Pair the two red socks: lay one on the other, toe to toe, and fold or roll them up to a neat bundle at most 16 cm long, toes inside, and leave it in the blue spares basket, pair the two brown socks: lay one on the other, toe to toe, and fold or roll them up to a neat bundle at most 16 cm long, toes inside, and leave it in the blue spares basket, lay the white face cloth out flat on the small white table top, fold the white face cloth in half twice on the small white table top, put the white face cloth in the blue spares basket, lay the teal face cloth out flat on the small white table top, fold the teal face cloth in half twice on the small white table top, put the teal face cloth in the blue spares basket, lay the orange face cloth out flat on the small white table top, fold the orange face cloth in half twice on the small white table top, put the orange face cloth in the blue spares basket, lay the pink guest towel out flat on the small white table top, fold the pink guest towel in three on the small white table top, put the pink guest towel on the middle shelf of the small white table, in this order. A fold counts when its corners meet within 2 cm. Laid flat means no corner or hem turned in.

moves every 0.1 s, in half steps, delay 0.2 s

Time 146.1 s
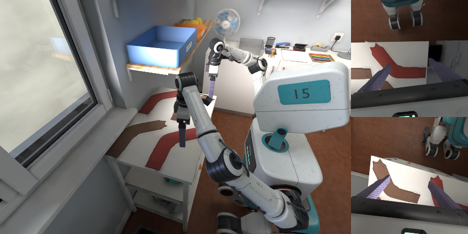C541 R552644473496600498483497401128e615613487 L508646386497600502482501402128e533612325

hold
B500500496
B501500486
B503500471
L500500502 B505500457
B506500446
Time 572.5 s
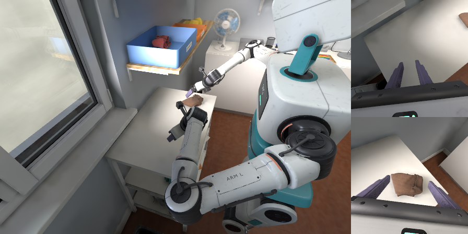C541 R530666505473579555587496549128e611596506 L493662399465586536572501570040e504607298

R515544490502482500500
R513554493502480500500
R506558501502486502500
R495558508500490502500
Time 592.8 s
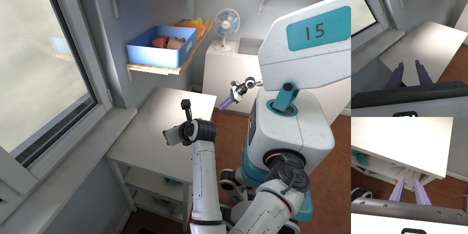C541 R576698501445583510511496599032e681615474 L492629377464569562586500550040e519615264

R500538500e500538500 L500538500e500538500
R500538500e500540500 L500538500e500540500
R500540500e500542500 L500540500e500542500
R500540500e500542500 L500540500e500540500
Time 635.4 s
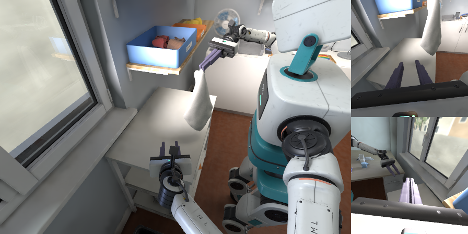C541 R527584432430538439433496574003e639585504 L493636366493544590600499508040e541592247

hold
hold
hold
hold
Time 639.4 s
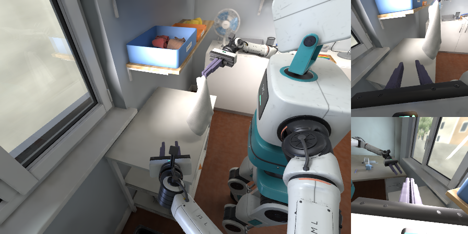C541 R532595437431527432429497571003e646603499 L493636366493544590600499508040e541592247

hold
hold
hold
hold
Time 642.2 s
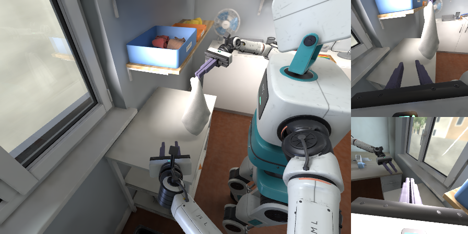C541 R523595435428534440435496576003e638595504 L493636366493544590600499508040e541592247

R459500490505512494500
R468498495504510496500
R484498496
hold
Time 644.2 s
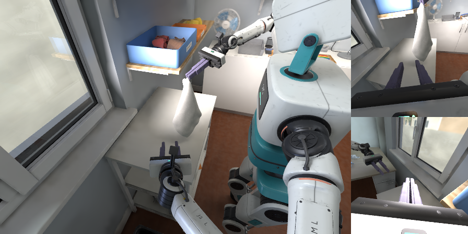C541 R513595432424540450443496582003e629559501 L493636366493544590600499508040e541592247

hold
hold
hold
hold
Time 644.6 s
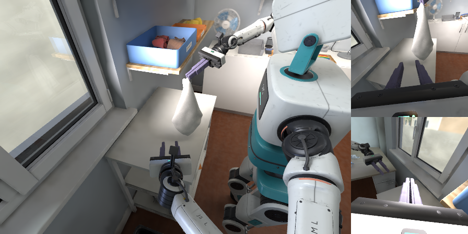C541 R513595432424540450443496582003e629559501 L493636366493544590600499508040e541592247

hold
hold
hold
hold
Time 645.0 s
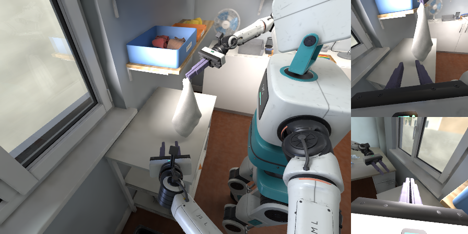C541 R513595432424540450443496582003e629559501 L493636366493544590600499508040e541592247

hold
hold
hold
hold
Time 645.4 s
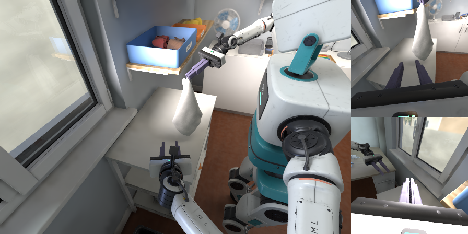C541 R513595432424540450443496582003e629559501 L493636366493544590600499508040e541592247

hold
hold
R522500504498496504500
R543500509493490507500
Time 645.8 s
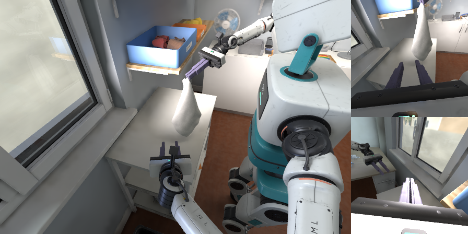C541 R513595432424540450443496582003e629559501 L493636366493544590600499508040e541592247

R550500507491488509500
R546502503493488507500e536666504
R542504499495488506500e521666488
R542508502495490506500e521636474
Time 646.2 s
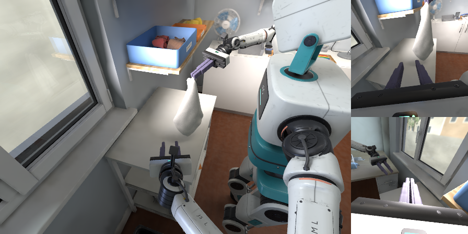C541 R520595434425534444439496579003e637579504 L493636366493544590600499508040e541592247

R542518517493488505500e524620460
R545536535493486505500e530618445
R536554542495486506500
R522572539498490504500
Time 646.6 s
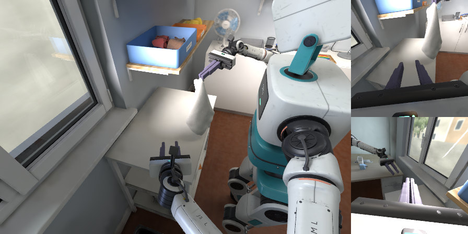C541 R529598435428528436433496574003e643612498 L493636366493544590600499508040e541592247

R507584531500494500500
R496588522500496498500
R472578513502500496500
R445562508507506495500
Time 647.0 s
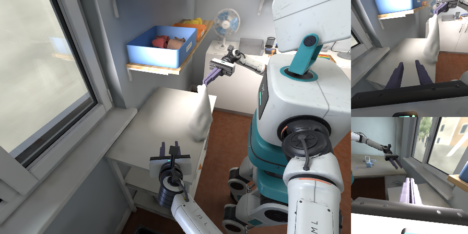C541 R535612443432524431428496569003e648629487 L493636366493544590600499508040e541592247

R425546502511510491500
R414534495511514489500
R413516483511518487500
R421498469514520485500e422468538
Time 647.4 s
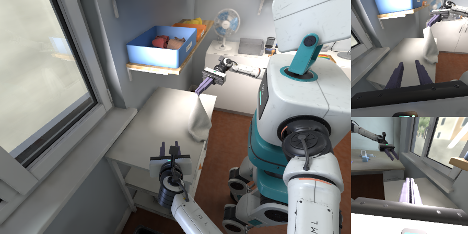C541 R522628445431530434430496571003e637629491 L493636366493544590600499508040e541592247

R432482455514522485500e413482523
R442470443511524487500e401504503
R455464447507522489500e402514492
R470466461505518492500
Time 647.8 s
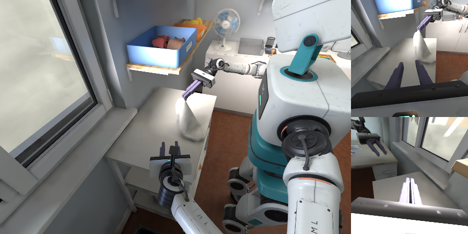C541 R507628438428543446439496579003e623625497 L493636366493544590600499508040e541592247

R484478476502510496500
hold
hold
R500498502
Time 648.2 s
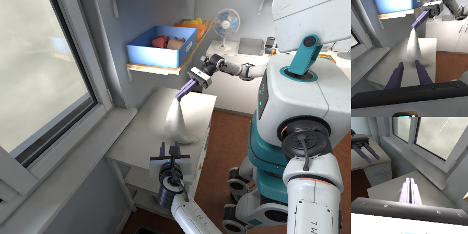C541 R499622429425550457449496586003e606628495 L493636366493544590600499508040e541592247

hold
hold
R496486498502508496500
R492470495505516494500
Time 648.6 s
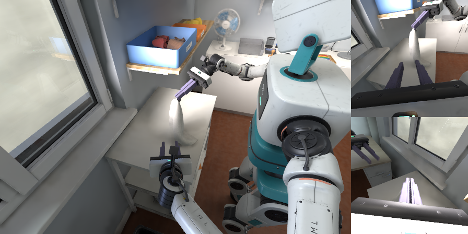C541 R499621429425550457449496586003e606628495 L493636366493544590600499508040e541592247

R491456491505522490500
R491448489505528488500
R491444491505530488500
R488444495505530488500
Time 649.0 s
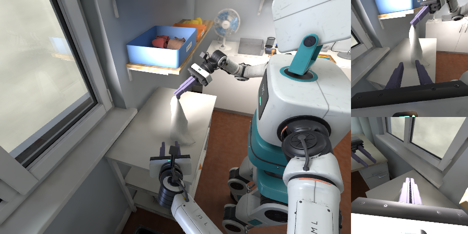C541 R497614428423555468460496592003e591625492 L493636366493544590600499508040e541592247

R487444495503528488500
R488446495503528488500
R489448493501530488500e423416468
R491448491501528488500e438400475
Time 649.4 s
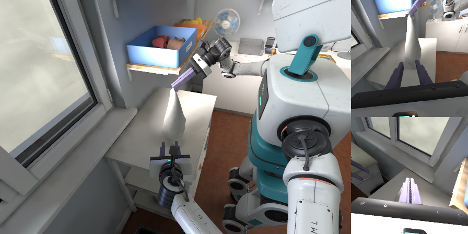C541 R495603426423562485478496597003e575616487 L493636366493544590600499508040e541592247

R493456493501522490500e460410484
R492470495501516494500e479432492
R496484500e494464499
hold
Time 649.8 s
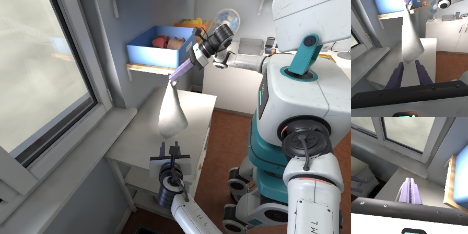C541 R493592424427568501498496600003e561597482 L493636366493544590600499508040e541592247

hold
R500500500500500498500
hold
hold
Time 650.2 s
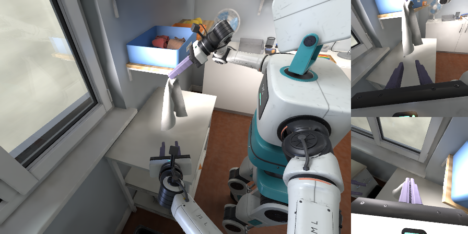C541 R492590424428569504501496600003e560593482 L493636366493544590600499508040e541592247

hold
hold
hold
hold
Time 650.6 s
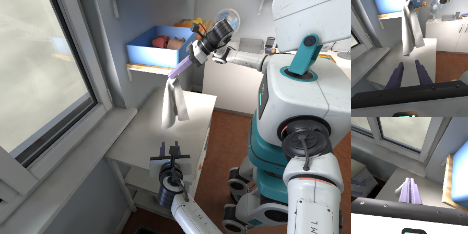C541 R492590424428569504501495600003e560592481 L493636366493544590600499508040e541592247

hold
hold
hold
hold
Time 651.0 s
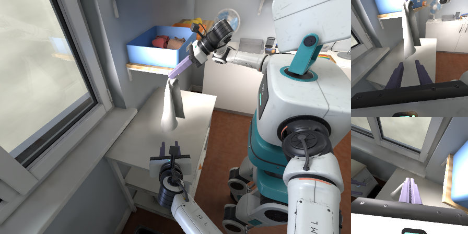C541 R492590424428569504501495600003e560592481 L493636366493544590600499508040e541592247

hold
hold
L508506517502500500500
L518510536504498500504
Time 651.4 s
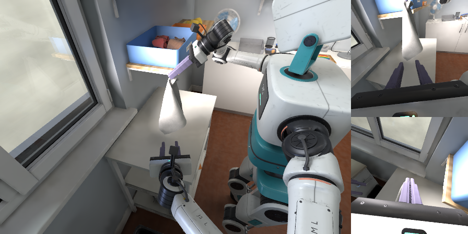C541 R492590424428569504501495600003e560592481 L493636366493544590600499508040e541592247

L526512553506496501500
L532510562508494501500
L531512566510494501500
L529512565510494501500
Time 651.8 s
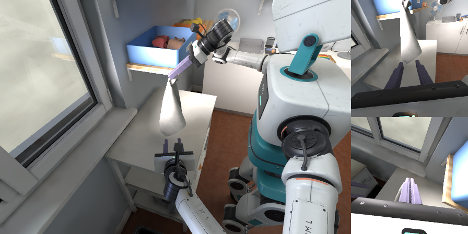C541 R492590424428570504501495600003e560592481 L496638373492541591600499509044e539595249

L528512559508496501500
L525508553506496501500
L527508551506496501500
L528508555508496501500e438476550
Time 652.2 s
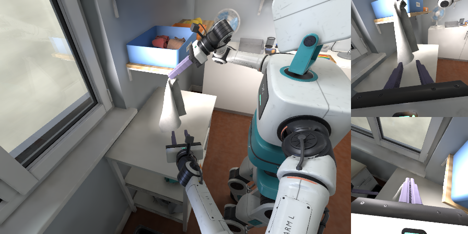C541 R492590424428570504501495600003e560592481 L503640387488535593599499513044e532600254

L526512557506496501500
L523514547504496500500
L516508534504496500500
L510504517502498500500
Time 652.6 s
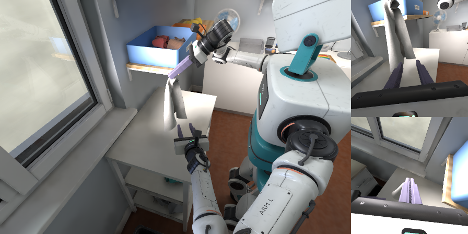C541 R492590424428569504501495600003e560592481 L510642401485529594599499516044e517597268

L504502504
hold
hold
hold
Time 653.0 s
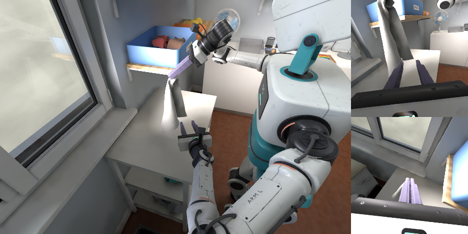C541 R492590424428569504501495600003e560592481 L511643404483528595598499518044e515597270

hold
hold
hold
hold
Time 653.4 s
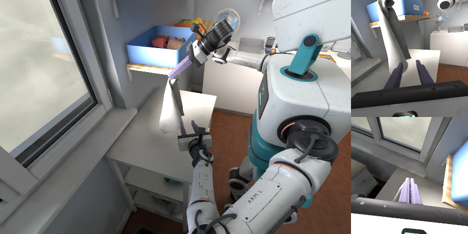C541 R492590424428569504501495600003e560592481 L511643404483528595598499518044e515597270

hold
hold
hold
hold
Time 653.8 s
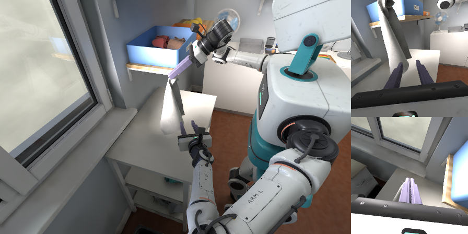C541 R492590424428569504501495600003e560592481 L511643404483528595598499518044e515597270

hold
hold
hold
hold
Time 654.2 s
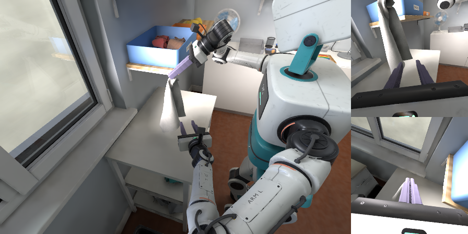C541 R492590424428569504501495600003e560592481 L511643404483528595598499518044e515597270

hold
hold
hold
hold
